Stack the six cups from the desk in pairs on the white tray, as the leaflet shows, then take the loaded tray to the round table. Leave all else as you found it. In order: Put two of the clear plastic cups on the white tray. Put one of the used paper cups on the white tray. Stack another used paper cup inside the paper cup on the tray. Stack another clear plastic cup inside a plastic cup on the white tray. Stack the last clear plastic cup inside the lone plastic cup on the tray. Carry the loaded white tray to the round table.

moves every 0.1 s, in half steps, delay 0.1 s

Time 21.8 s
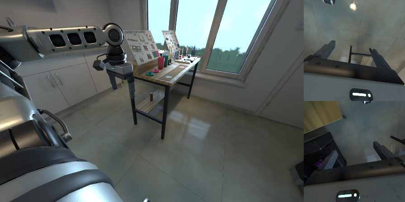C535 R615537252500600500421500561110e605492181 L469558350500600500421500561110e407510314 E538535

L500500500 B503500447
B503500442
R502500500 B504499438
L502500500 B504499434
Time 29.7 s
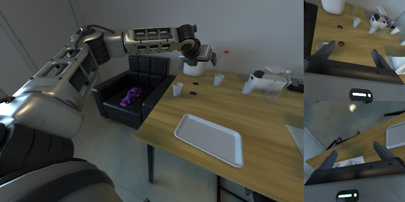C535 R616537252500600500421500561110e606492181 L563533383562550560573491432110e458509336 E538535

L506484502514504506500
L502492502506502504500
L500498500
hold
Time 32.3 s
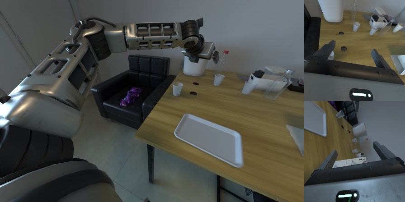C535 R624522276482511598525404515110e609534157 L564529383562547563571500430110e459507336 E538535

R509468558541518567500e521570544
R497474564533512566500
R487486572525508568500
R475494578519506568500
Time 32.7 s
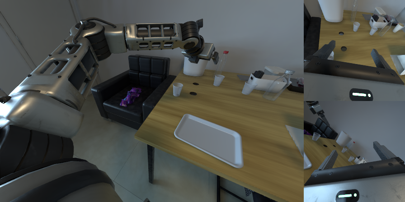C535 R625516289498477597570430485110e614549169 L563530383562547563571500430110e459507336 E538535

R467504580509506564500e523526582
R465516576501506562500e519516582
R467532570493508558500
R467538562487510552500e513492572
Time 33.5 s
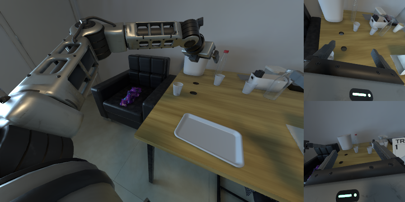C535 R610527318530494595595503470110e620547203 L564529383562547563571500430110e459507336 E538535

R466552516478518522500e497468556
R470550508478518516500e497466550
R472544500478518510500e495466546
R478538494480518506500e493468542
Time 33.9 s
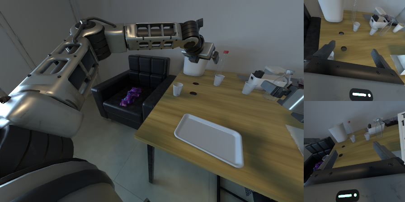C535 R602539321542515590589511457110e619540214 L563529383562547563571500430110e459507336 E538535

R482532490482518504500e494466536
R488528486484518502500e492468534
R492520484486516500500e492472526
R494518486488512498500e492478522
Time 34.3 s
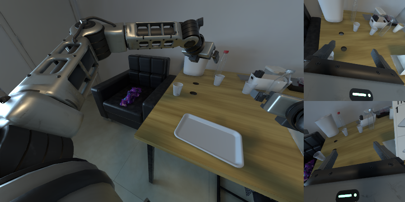C535 R599546318553527580582506444110e618534221 L564529383562547563571500430110e459507336 E538535

R496512488492510498500
R498508488494510498500e494484514
R500506492494508498500
R498502496
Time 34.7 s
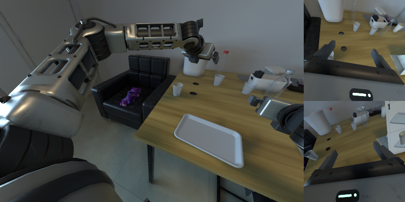C535 R598548316560530574578501437110e616530225 L563530383562547563571500430110e459507336 E538535

hold
hold
hold
R506506510 L504508502
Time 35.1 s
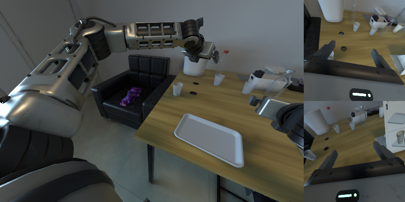C535 R598548315560531573577500436110e616530225 L563529383562547563571500430110e459507336 E538535

R512510520498502500500 L510516506
R518514532498502502500 L516524510
R523516540498502504500 L520530512
R529522552496502504500 L524538518
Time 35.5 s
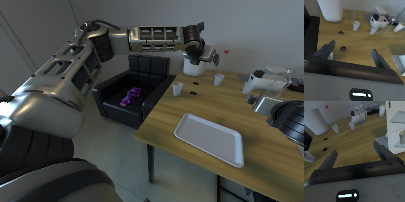C535 R602551322561533572576500435110e615532228 L567534385562547563571500430110e462509336 E538535

R533526564496502504500 L528546522
R535528566496502504500 L532550524500498498500
R537526565494504504500 L532550522
R537526565494504504500 L530550522
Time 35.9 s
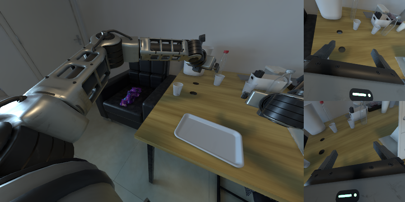C535 R610557336562538569574500433110e611534236 L573545390562547563572500430110e470515337 E538535

R535526564496502504500e473504540 L530550522e540522499
R535524564496502504500 L532550520
R537520565496504504500 L530550522502498500500
R537524565496502504500 L530552524
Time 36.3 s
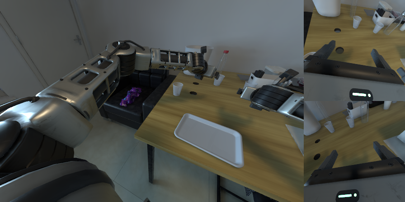C535 R618562351563542566572500431110e604535246 L580556395561547564572500431110e479521337 E538535

R537524565496502504500 L532548522
R531522558496502504500 L528540518
R525520548498502502500 L522534516500498500500
R520516534498502502500 L516526512
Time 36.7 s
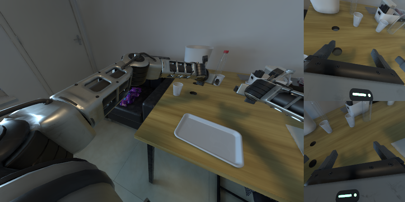C535 R626567363562546563571500430110e593538257 L586566400561547564573500431110e489528334 E538535

R514510524 L512518508
R506502512
hold
L500498500
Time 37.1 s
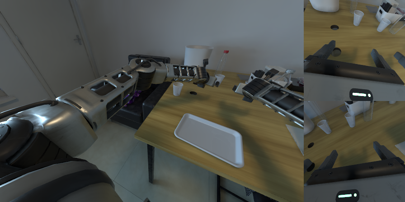C535 R628568366562547563571500430110e588539260 L588568401560547565573500432110e491530333 E538535

R500500500
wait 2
Re498518500
Re496530500
Re494528500
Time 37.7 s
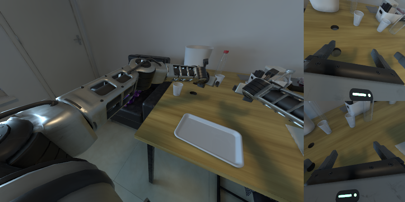C535 R627569366562547563571500430110e588542260 L588568401560547565573500432110e491530333 E538535

Re492524502
Re492522502
Re490522502
Re488522504
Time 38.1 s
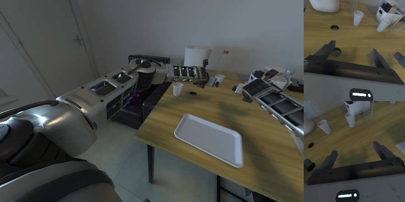C535 R628569366562547563571500429110e586548261 L588569401560547565573500432110e491530333 E538535

Re486520504 L500500500
Re486520504
hold
hold
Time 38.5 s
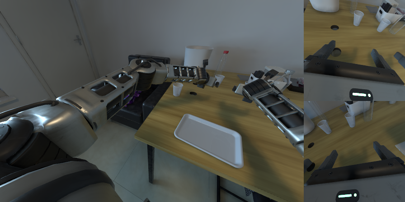C535 R628569366562547563571500430110e583551261 L588569401560547565573500432110e491531333 E538535

hold
B502500499
B512500496
B528500490
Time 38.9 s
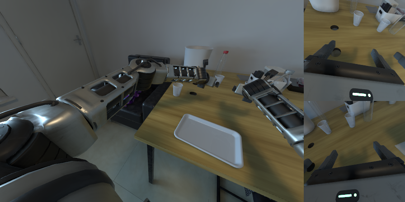C535 R628569367563546563571500430110e584552262 L588568401561546565573500432110e492531334 E538535

B541499485
B546499483
B542500485
B529500490
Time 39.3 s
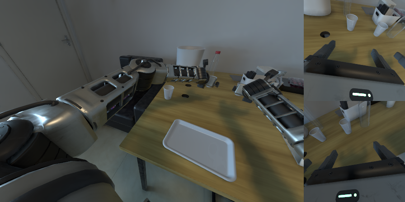C535 R627569366562547563571500430110e583551261 L588569401560547565573500432110e491530333 E538535

B512500496
B505500500
B508500501
B509500501
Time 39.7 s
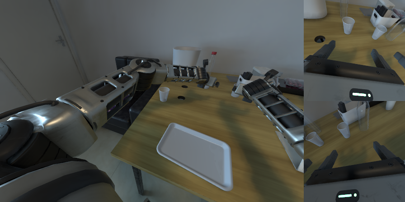C535 R628569367562546563571500430110e583551261 L588568401560546565573500432110e492531333 E538535

hold
B501500500
B502500500
B503500500
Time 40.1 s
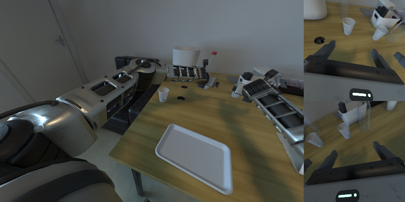C535 R628569367562547563571500430110e583551261 L588569401560547565573500432110e492531333 E538535

B504500500
B504500501
B505500501
B506500500
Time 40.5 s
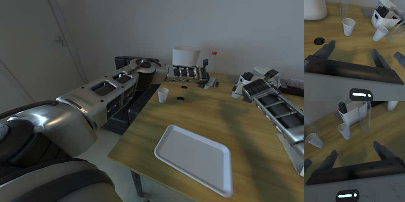C535 R628569366562547563571500430110e583551261 L588569401560547565573500432110e491531333 E538535

B507500500
B508500501
B508500501
B509500501
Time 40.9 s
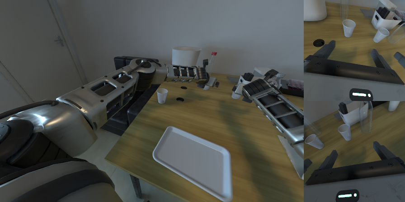C535 R628569366562547563571500430110e583551261 L588569401560547565573500432110e491531333 E538535

B509500500
B509500500
B510500501
B510500501
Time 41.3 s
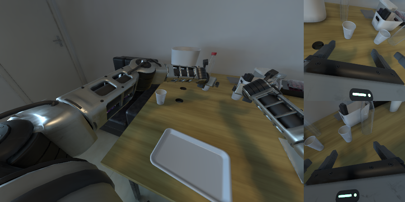C535 R628569366562547563571500429110e583551261 L588569401560547565573500432110e491531333 E538535

B510500501
B511500501
B511500501
B511500501
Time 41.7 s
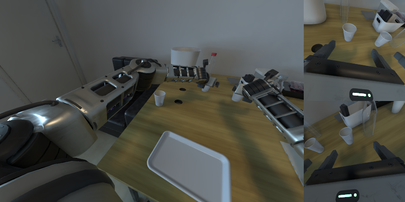C535 R628569366562547563571500430110e583551261 L588569401560547565573500432110e491531333 E538535

B510500501
B510500501
B510500500
B509500500
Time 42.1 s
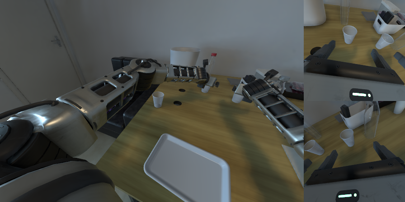C535 R628569366562547563571500429110e583551261 L588569401560547565573500432110e491531333 E538535

B509500501
B509500501
B508500501
B507500501
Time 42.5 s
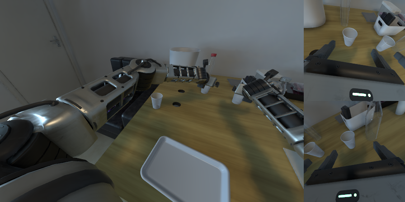C535 R627569366562547563571500430110e583551261 L588569401560547565573500432110e491531333 E538535

B507500500
B506500500
B505500500
B504500501
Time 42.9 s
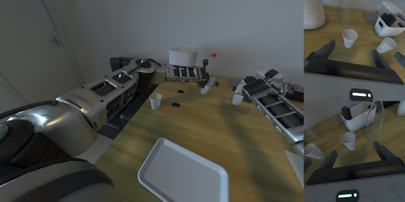C535 R628569366562547563571500430110e583551261 L588569401560547565573500432110e491531333 E538535

B503500501
B503500500
hold
hold
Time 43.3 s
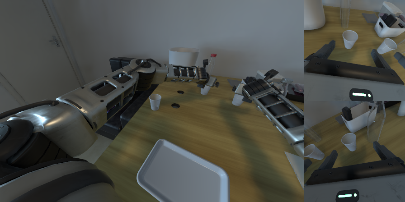C535 R627569366562547563571500430110e583551261 L588569401560547565573500432110e491531333 E538535

hold
hold
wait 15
B500500505
B500500517
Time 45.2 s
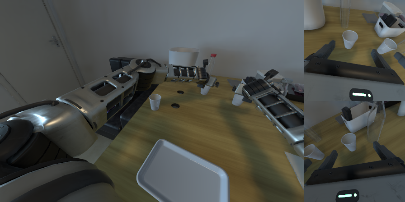C535 R628569366562547563571500430110e583551262 L588569401560547565573500432110e491531333 E538535

B499500531
R496500502 L496500502 B499500544
B498500554
R498500502 L498500502 B498500563
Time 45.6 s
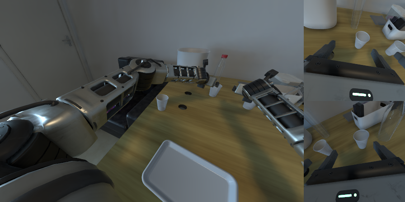C535 R627569367562547563571500430110e582551263 L588569401560547565573500432110e488530333 E538535

R498498502 L498500500 B498500569
B499500572
B498500572
R500500500 L500500500 B498500569
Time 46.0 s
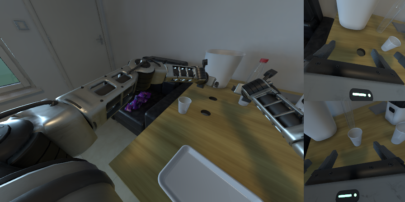C535 R627569367562547563571500429110e581551264 L587569401560547565573500432110e488530333 E538535

B498500564
B499500556
R502500498 L502500500 B499499546
L504500499 B499499534
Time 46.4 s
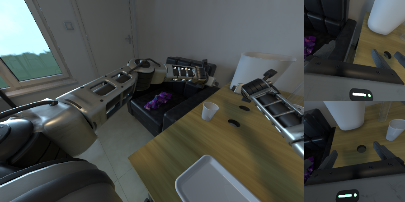C535 R627569367563547563571500429110e582551263 L587569401561547565573500432110e489530333 E538535

B499500521
R502500498 L502500498
R504500498 L502500500
R504502498
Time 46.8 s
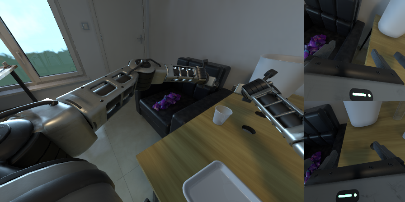C535 R627569367563547563571500429110e583551261 L588569401561547565573500432110e492531333 E538535

L500500500
hold
hold
R502500500 L500500500
R512500494500502500500 L500500494500502500500
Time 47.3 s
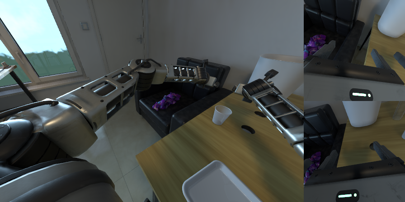C535 R628569367562547563571500430110e583551261 L588569401560547565573500432110e491531333 E538535

R524500488500504500500 L500502488
R538502483500506500500 L500502482498504502500
R550502477500508500500 L502502476498506502500
R562500467500510500500 L502500470498508502500
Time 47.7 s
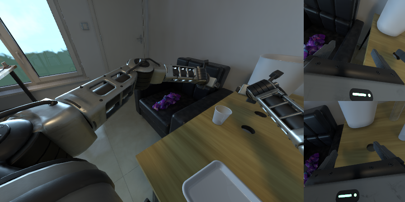C535 R634570363565547560568500427110e586551260 L588569398562548563571500430110e489530334 E538535

R571500457500512500500 L502502466498510504500
R575500451500512500500 L504502464498510504500
R575502451500512500500 L505502462498510504500
R571502449500512500500 L503500462498510504500
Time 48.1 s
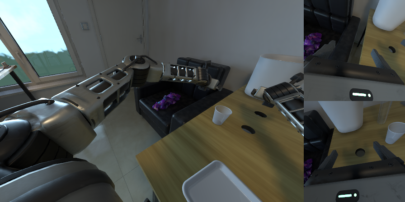C535 R650569354570547554562500421110e593552254 L589569390565550558566501425110e486528335 E538535

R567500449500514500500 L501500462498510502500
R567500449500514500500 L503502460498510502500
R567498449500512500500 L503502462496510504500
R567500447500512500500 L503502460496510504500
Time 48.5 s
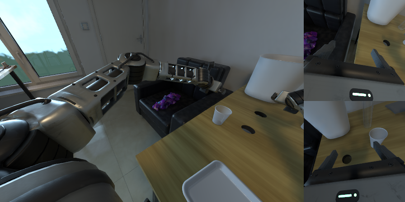C535 R665569342575547547553500415110e599552249 L589570381568552552560501420110e483526336 E538535

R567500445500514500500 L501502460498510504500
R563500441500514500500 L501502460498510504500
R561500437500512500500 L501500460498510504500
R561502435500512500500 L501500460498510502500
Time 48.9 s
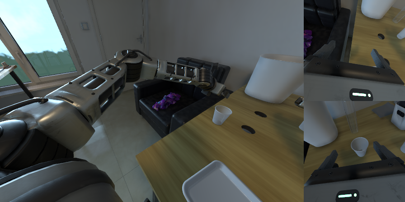C535 R679570329579547540545500411110e604552243 L589570372570555545554501416110e481524337 E538535

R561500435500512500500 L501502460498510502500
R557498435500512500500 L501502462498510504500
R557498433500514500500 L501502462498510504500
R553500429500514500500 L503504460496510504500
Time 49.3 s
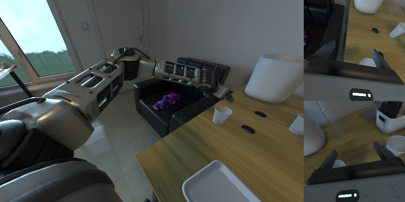C535 R692569315582547532536500407110e608552237 L589570364572557539547501412110e479523337 E538535

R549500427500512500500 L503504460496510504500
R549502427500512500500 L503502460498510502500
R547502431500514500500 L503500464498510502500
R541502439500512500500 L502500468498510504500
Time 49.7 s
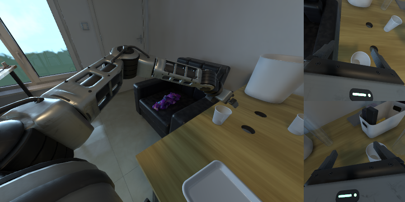C535 R703570298585547524527500404110e612553229 L589571355573560533540500409110e479522337 E538535

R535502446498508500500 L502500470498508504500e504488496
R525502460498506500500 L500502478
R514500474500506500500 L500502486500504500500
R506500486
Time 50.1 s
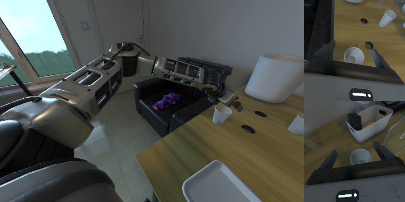C535 R710570288586547518521500402110e614552225 L590570349574562528536500407110e479520336 E538535

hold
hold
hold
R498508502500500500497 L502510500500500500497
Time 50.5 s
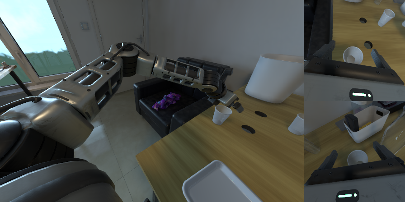C535 R710570287586547517520500402110e614552225 L590570349574561528535500406110e479520336 E538535

R498516502 L502520498
R498526500500498500497 L502528498498500500497
R498534500 L502536496
R500544500500500498497 L502546496500498500497
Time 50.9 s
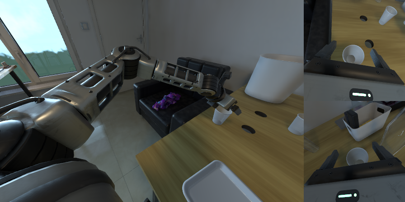C535 R710575287586547518520500402104e614555225 L590576348574562527535500406104e480523337 E538535

R500550502 L502552496
R502548500500500500497 L502548498500500500497
R502538500 L500540498
R500530500500500500497 L500530498500500500497
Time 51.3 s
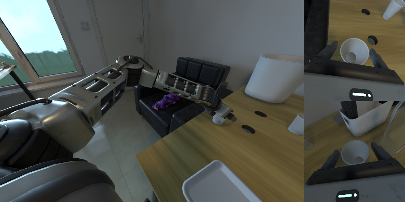C535 R710585287587547518520500402098e612558226 L591587348574562528535500406098e482530337 E538535

R498520500 L500520498
R500510500500500500497 L500510498500500500497
hold
R500498500500500500497 L500498500500500500497
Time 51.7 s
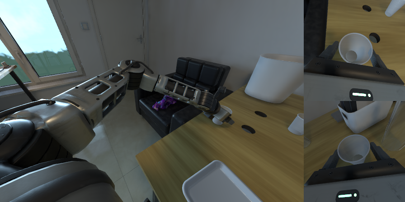C535 R710588287587547518520500402092e611558227 L591590347574562528535500406092e482532337 E538535

L500498500
R500500498500500500497 L500500500500500500497
hold
R500500500500500500497 L500500500500500500497
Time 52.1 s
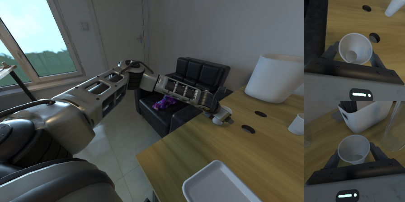C535 R710588287587547518520500402086e611559226 L591590347574562528535500406086e482532337 E538535

R500500500
R500500500500500500497 L500500500500500500497
hold
R500500500500500500497 L500500500500500500497
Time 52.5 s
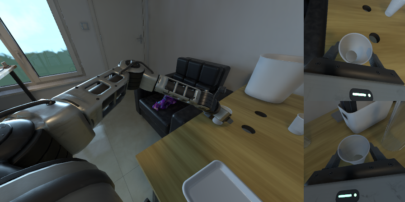C535 R710588287587547518520500402080e611559226 L591590347574562528535500406080e482532337 E538535

hold
R500500500500500500497 L500500500500500500497
hold
R500500500500500500497 L500500500500500500497
